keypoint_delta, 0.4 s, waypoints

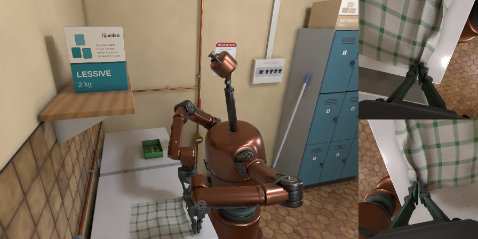R 43 865 935, -1 100 -7, -97 -2 -24, 2. L 79 869 736, -1 100 5, 97 0 24, 3. Camera 890, 0 39 92, 100 0 0

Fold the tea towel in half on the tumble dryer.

R497479499495500498504500500 L503481500501501502492500500
